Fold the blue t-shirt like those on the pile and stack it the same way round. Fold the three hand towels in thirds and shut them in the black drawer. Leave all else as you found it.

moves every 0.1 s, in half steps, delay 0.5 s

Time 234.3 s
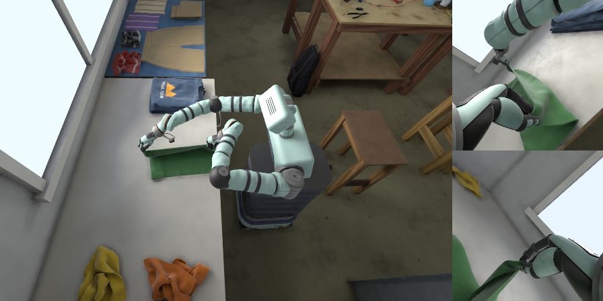C558 R409758410464591480421459455000t511539603i519548604m503539603e500735475 L498756417500600500600500508000t514471605i518458605m503461605e510702347

B500468500
B500456500
B500450500
B500453500
B501463500
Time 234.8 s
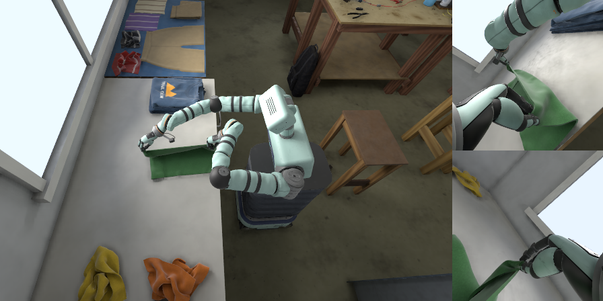C558 R409757410464591480421459455000t511539603i519548604m503539603e500735476 L498756418500600501600500508000t514471605i518458605m503461605e509702347

B501477500
hold
hold
hold
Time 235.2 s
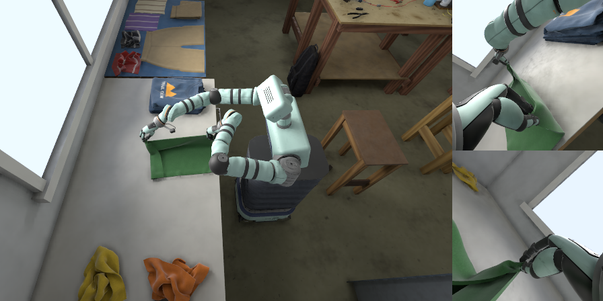C558 R407758432464591480421459455000t511539603i519548604m503539603e499735498 L497756439500600500600500508000t514471605i518458605m503461605e508702370

hold
hold
hold
hold
